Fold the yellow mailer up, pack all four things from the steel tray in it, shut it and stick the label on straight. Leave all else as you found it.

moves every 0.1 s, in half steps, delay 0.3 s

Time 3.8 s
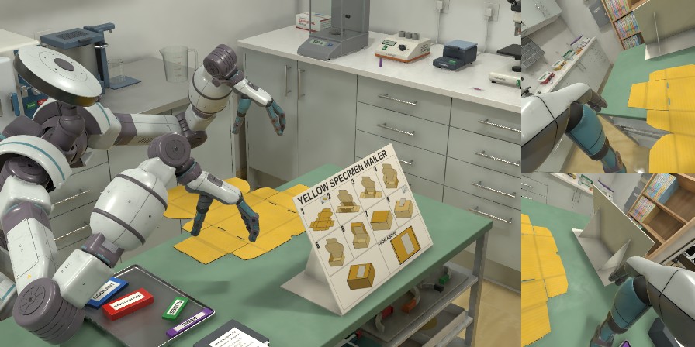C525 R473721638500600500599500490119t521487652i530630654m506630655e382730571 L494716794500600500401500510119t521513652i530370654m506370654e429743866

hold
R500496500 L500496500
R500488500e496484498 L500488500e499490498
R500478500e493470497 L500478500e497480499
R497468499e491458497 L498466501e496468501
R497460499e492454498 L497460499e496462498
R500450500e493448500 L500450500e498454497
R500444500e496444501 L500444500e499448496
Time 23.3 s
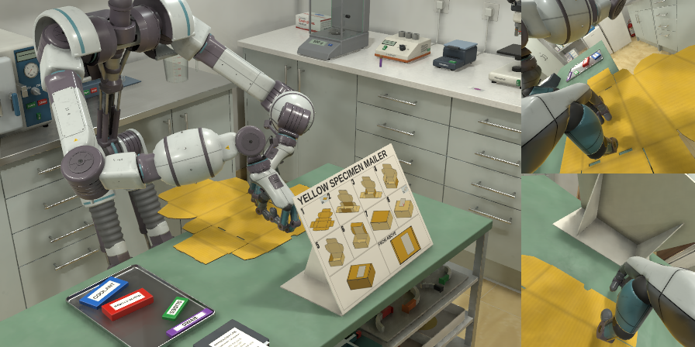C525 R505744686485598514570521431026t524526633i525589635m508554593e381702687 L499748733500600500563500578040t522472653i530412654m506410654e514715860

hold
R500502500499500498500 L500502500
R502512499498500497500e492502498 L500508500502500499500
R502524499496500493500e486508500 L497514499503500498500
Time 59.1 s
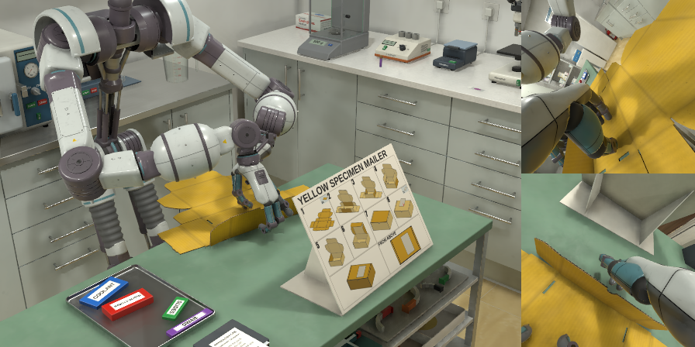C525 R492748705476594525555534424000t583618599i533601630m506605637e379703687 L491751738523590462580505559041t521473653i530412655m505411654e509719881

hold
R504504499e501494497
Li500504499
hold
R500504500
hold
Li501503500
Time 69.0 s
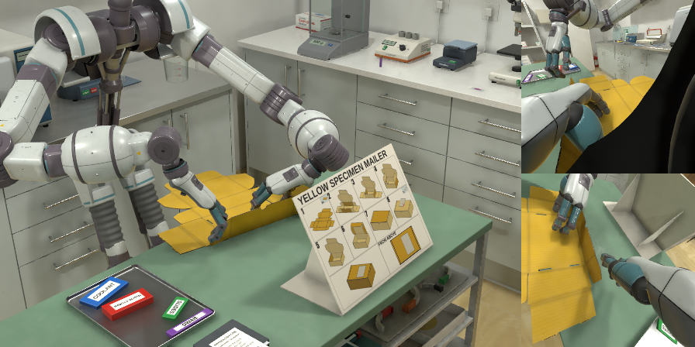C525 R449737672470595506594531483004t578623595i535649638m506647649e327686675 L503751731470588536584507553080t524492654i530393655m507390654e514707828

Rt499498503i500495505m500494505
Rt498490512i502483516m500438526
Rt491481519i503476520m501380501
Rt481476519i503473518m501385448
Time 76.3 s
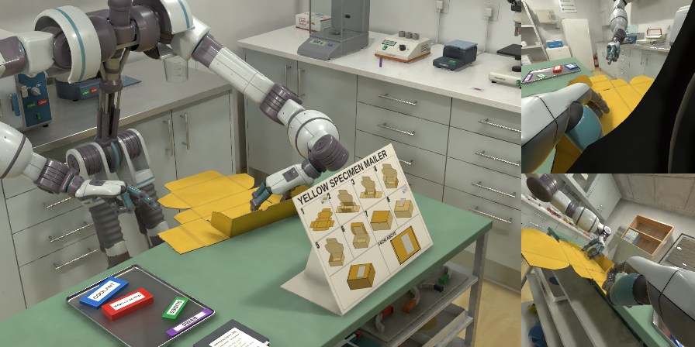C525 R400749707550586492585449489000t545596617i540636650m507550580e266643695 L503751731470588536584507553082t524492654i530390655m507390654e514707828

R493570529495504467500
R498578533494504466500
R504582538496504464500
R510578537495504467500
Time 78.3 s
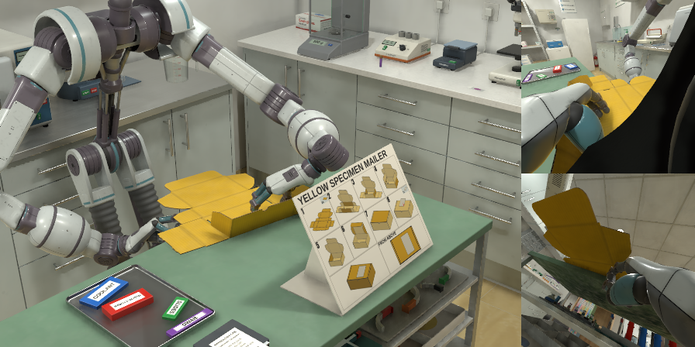C525 R437786739592531477530405493000t545596617i540636650m507550580e294731723 L502751731470588536584507553082t524492654i530390655m507390654e514708828

R575496541
R568498537500500500500
R557500532
R545500525
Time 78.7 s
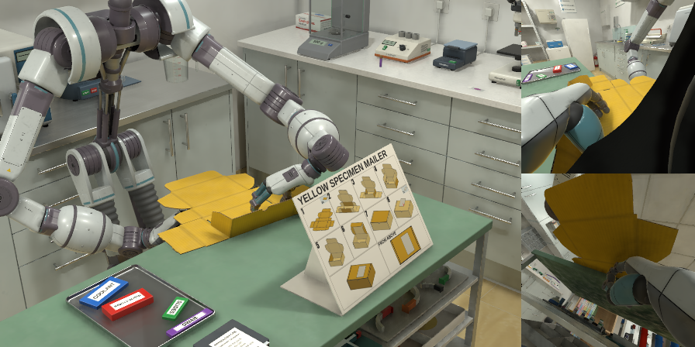C525 R454786748592531475530405492000t545596617i540636650m507550580e304741729 L502751731470588536584507553082t524492654i530390655m507390654e514708828

R530500516501502502500
R518500509
R508502504
hold
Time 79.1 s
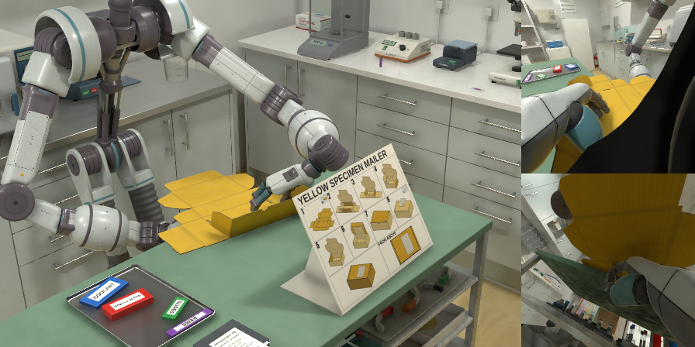C525 R465785754592531475530405492000t545596617i540636650m507550580e311746734 L502751731470588536584507553082t524492654i530390655m507390654e514708828

hold
hold
R503492498499500498500
R506484494499500496500
R509476492499500496500
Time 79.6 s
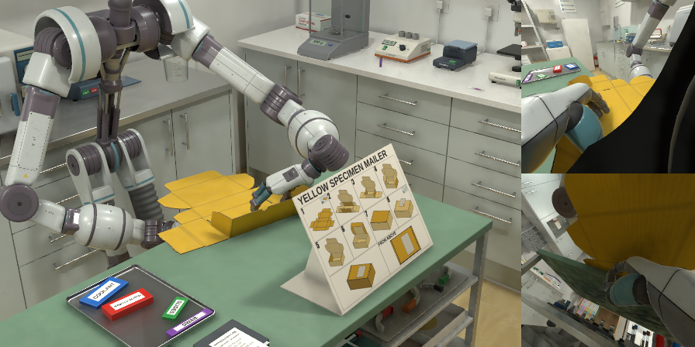C525 R466785754591531474530405492000t545596617i540636650m507550580e312746734 L502751731470588536584507553082t524492654i530390655m507390654e514708828

R509474492499500496500
R505474497499498498500
R500478500499498503500
R498482501502498506500
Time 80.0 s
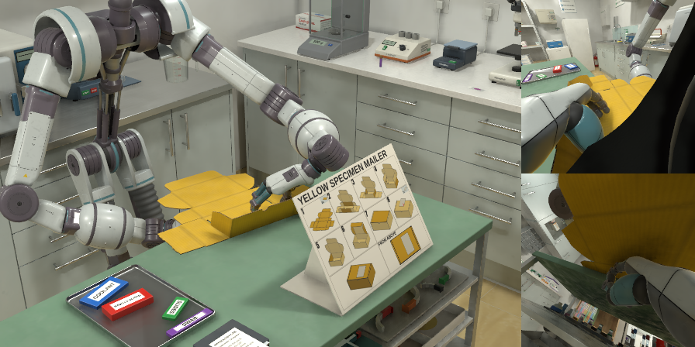C525 R467781753592528474527404492000t545596617i540636650m507550580e312746733 L502751731470588536584507553082t524492654i530390655m507390654e514708828

R496484501502498506500e479492502
R496480501502498506500i500502499e479492502
R496480498503498508500
R496476498503500512500i500504498
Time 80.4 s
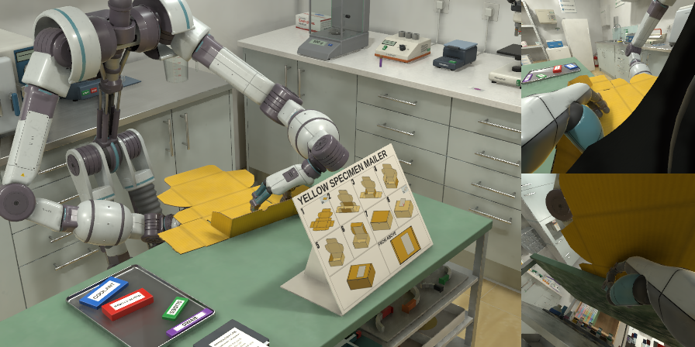C525 R467777753592531476530405492000t545596617i540634651m507550580e309744732 L503751731470588536584507553082t524492654i530390655m507390654e514708828

R495474496504500514500i500505498
R495470496504498517500
R494468494505498518500i500506498
R494468494506498520500i500506498
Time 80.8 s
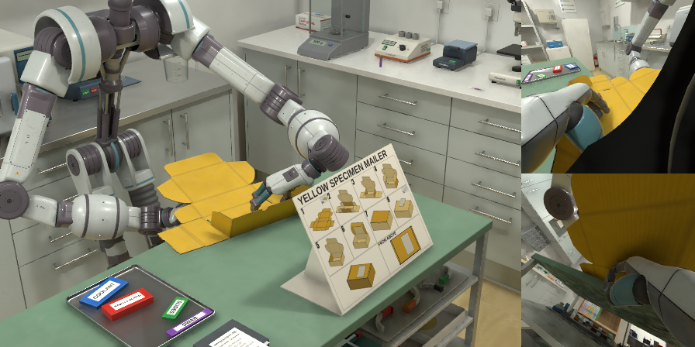C525 R466773753589539477538408491000t545596617i540633651m507550580e304742732 L503751731470588536584507553082t524492654i530390655m507390654e514707828

R494470492507498522500i500507497
R498468489507498522500
R499468488507498522500i499508497
R501468487504498521500i499509497
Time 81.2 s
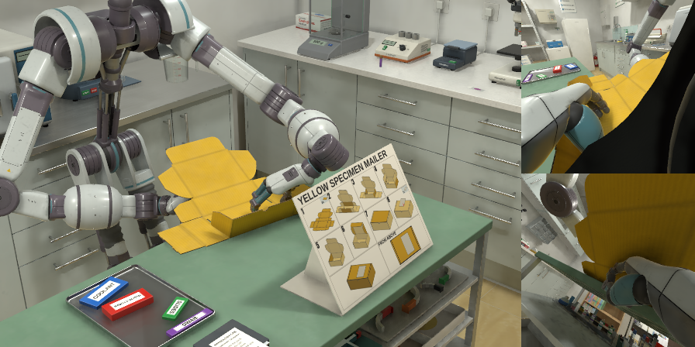C525 R464768753583552480550414489000t545596617i540633651m507550580e298740733 L503751731470588536584507553082t524492654i530390655m507390654e514707828

R500470486506498523500
R502470484506498523500i500509496
R503472483507496522500
R506472479507496522500
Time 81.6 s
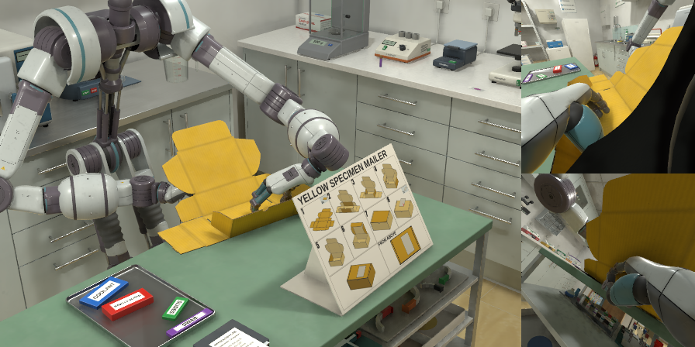C525 R463762751575564483563424487000t545596617i540635650m507550580e297736728 L503751731470588536584507553082t524492654i530390655m507390654e514707828

R506472477506498523500i499509496
R509474474506498523500i499509496
R509478474504498521500
R508484476503498519500i498507497
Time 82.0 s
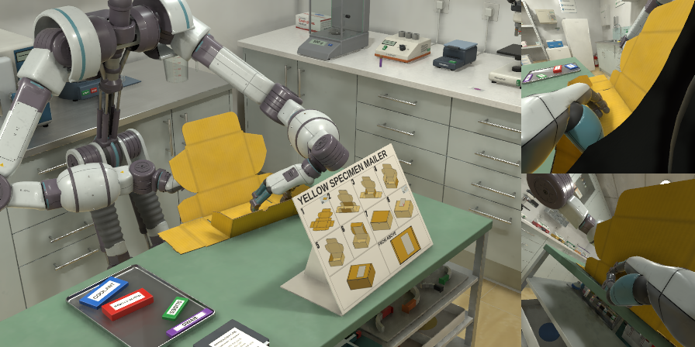C525 R463757748564576488575435486000t545596617i541636649m507550580e303728712 L503751731470588536584507553082t524492654i530390655m507390654e514707828

R508490483504500517500
R506496487503500512500
hold
R503504493501502502500
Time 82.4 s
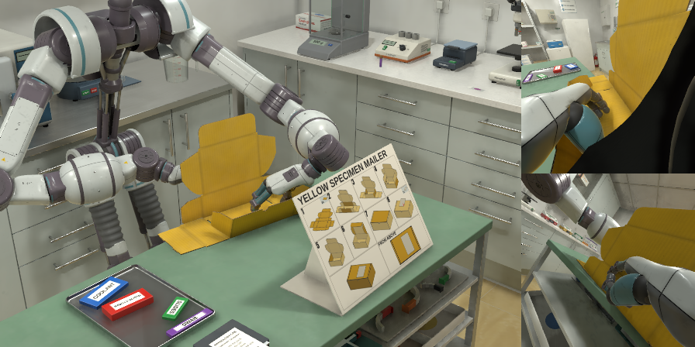C525 R464753744554584491583445487000t545596617i541640648m507550580e309720701 L503751731470588536584507554082t524492654i530390655m507390654e514707828

Ri498503499
Ri498502500
R504502492501502502500i498501500
R507500488502502506500i498499501
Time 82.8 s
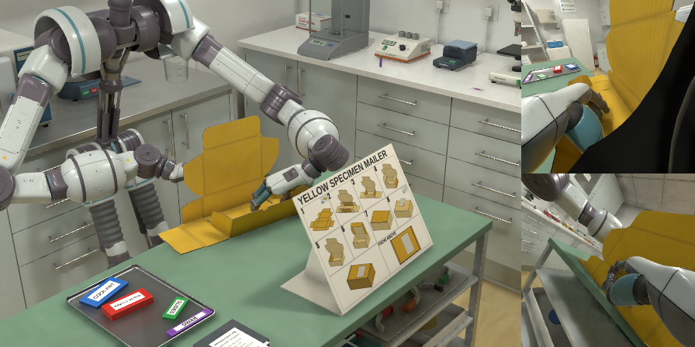C525 R464753744552585491584447487000t545596617i541641647m507550580e310719699 L503751731470588536584507554082t524492654i530390655m507390654e514707828

R512498482502504511500
R515498476503504515500i498499501e532476469
R514498474503502515500i498498501e535474467
R512500475503502515500i498498501e532474469
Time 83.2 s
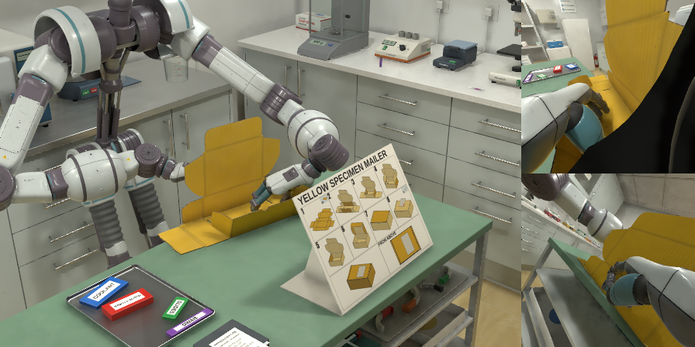C525 R464752743550586492585450487000t545596617i540640649m507550580e312717697 L503751731470588536584507554082t524492654i530390655m506390654e514707828

R512504478503504515500i498498500e529482476
R512502478503504515500e530482480
R511504481503502515500i498498500
R509506482503502512500i498498501
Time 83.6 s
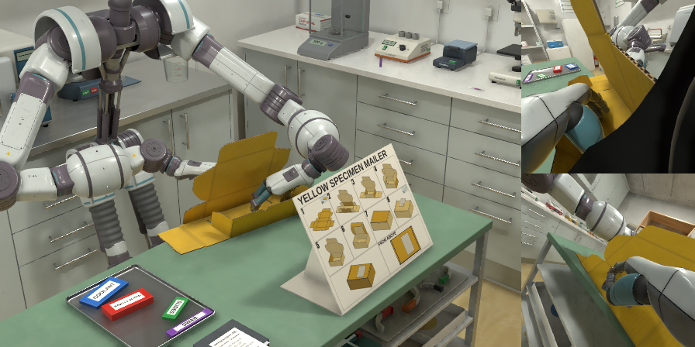C525 R466751739542590493589457486000t545596617i540638649m507550580e318713691 L503751731470588536584507554082t524492654i530390655m506390654e514707828

R508508483502502511500i498498501
R507510486501504509500i498498501
R507508486501504509500i498497501
R506510487501504509500i498497501
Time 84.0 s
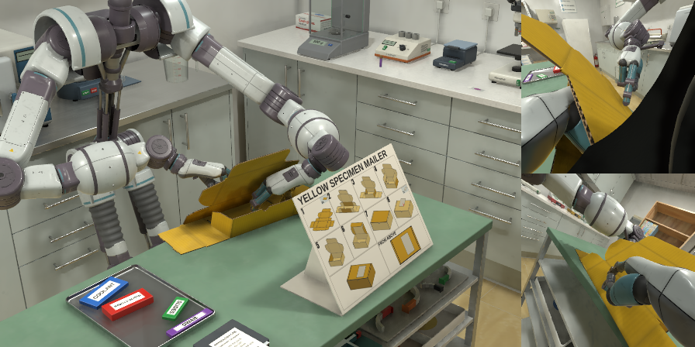C525 R468751737535593495592464486000t545596617i540638649m507550580e322710688 L503751731470588536584507554082t524492654i530390655m506390654e514707828

hold
R503512491
Ri497497501
hold
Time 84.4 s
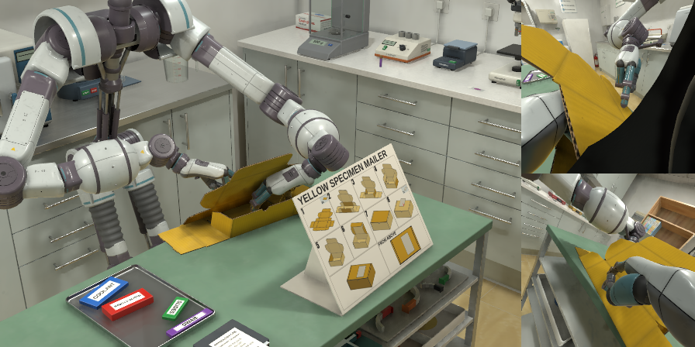C525 R468751736532594495593467486000t545596617i541637649m507550580e324709687 L503751731470588536584507554082t524492654i530390655m506390654e514707828

hold
Ri497496502
hold
hold
hold
hold
hold
Ri496496501
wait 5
Ri497495502
hold
hold
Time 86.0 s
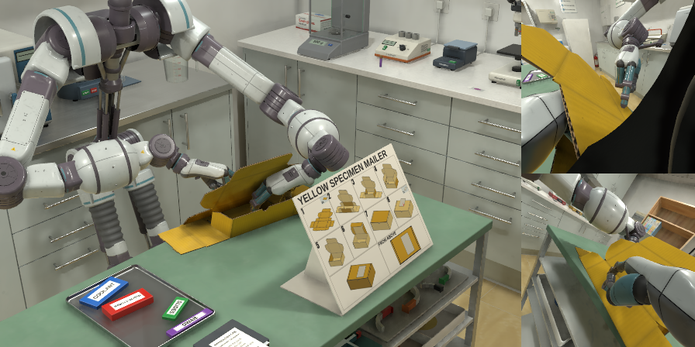C525 R468751736533594495593467486000t545596617i540636650m507550580e324709687 L503751731470588536584507554082t524492654i530390655m506390654e514707828

hold
hold
hold
hold
Ri497495502
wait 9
Ri496495502
hold
hold
hold
Ri497495502
hold
hold
hold
hold
hold
hold
R502514489500504507500
R504514488
R504514488501504509500
R504514488i497495502
hold
hold
R502514492
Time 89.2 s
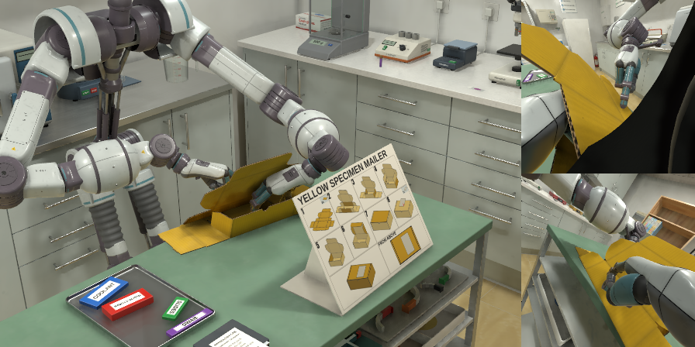C525 R468751736532595495594468486000t545596617i540636650m507550580e324708687 L503751731470588536584507554082t524492654i530390655m506390654e514707828

R499510496501506504500i496496501
R497506502499504503500
R491502508498504501500
R489500512499504498500
R487500516501504497500i499498501
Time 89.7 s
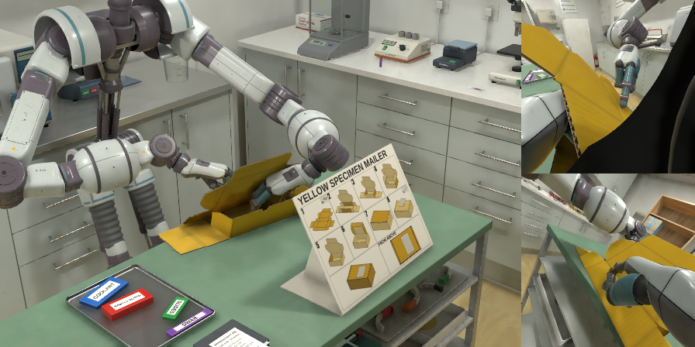C525 R468751736532595496594468486000t545596617i540636650m507550580e324709687 L503751731470588536584507554082t524492654i530390655m506390654e514707828

R483502518499500496500i500499500
R479506519498498494500i501500500
R477510520497496492500i501501499
R476510521499496491500i502502499
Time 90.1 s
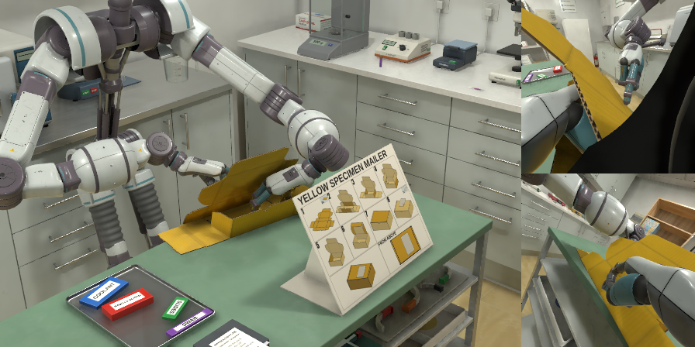C525 R466750739534594495593465485000t545596617i537633651m507550580e321710689 L503751731470588536584507554082t524492654i530390655m507390654e514707828

R477514516500496493500e467498508
R477516513501494494500
R478518510499494496500i501501500
R474520508499494496500i501502500
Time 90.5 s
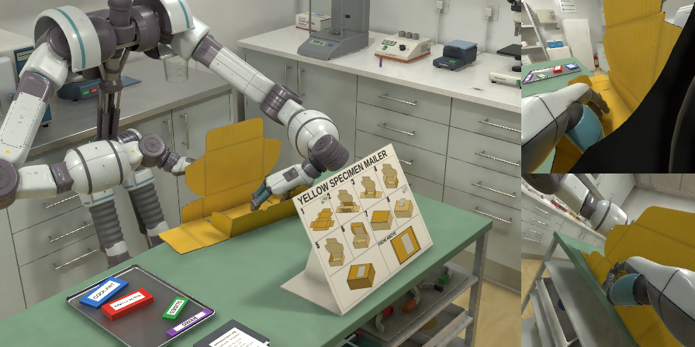C525 R461751744540591495591460488000t545596617i539634650m507550580e314711692 L503751731470588536584507554082t524492654i530390655m507390654e514707828

R472522504499494496500
R471520500499492496500
R464516493501490497500
R455510482502488499500
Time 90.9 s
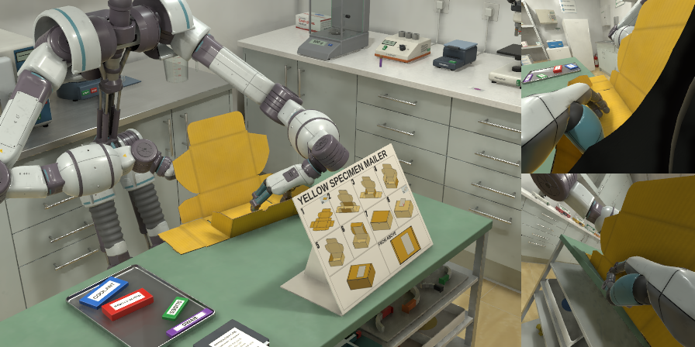C525 R456755746543590496590456492000t545596617i540636650m507550580e307710694 L503751731470588536584507554082t524492654i530390655m507390654e514707828

R443508468502488499500
R433506458500488500500
R426508451501488502500
R425508449501488502500
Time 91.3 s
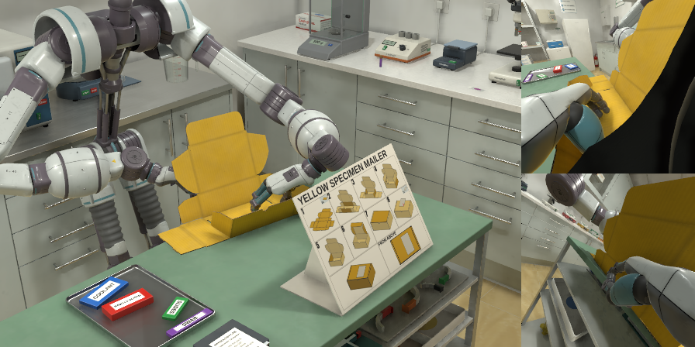C525 R448757744545589499589455499000t545596617i541636650m507550580e296702693 L503751731470588536584507554082t524492654i530390655m507390654e514707828

R431508447501488502500
R440506449501486502500
R453504447501486502500
R464506450501486502500
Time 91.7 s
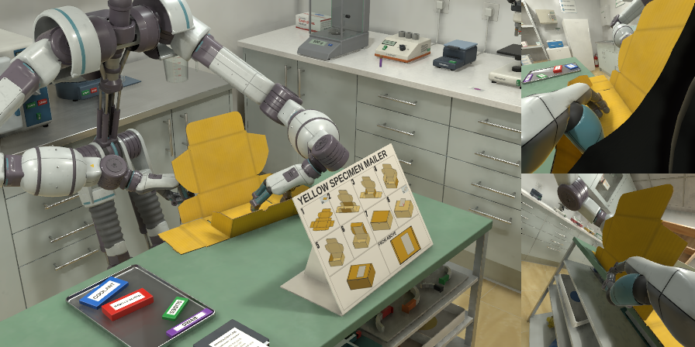C525 R433758734545589502589455506000t545596617i541636650m507550580e282685692 L503751731470588536584507554082t524492654i530390655m507390654e514707828

R471506450499486503500
R474504450499486503500
R481502453499488503500
R485504460501490504500
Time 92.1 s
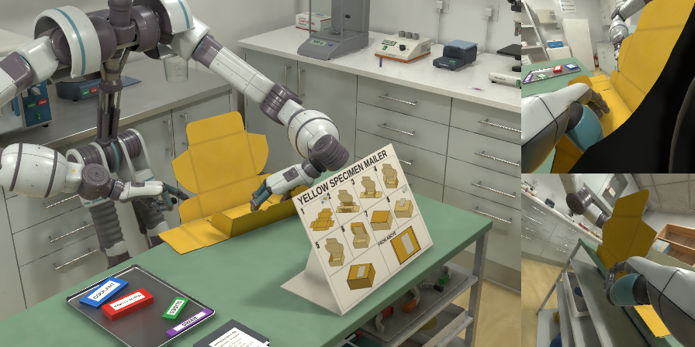C525 R424759725544589507588455515000t545596617i541636650m507550580e277672691 L503751731470588536584507554082t524492654i530390655m507390654e514707828

R488502467501490504500
R491502472499490503500
R493502478501492502500e506484494
Re502496499
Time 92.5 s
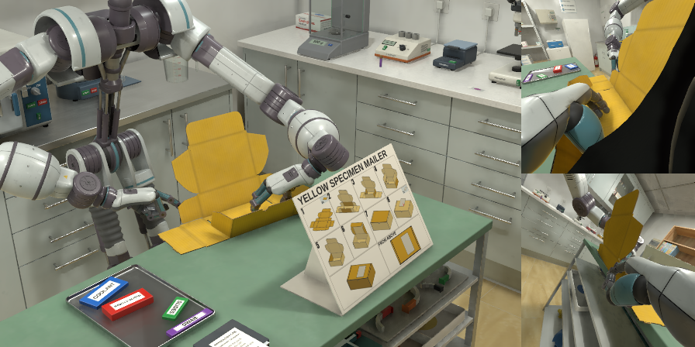C525 R420759716542590510587457522000t545596617i541636650m507550580e279663687 L503751731470588536584507554082t524492654i530390655m507390654e514707828

hold
hold
hold
R501500494
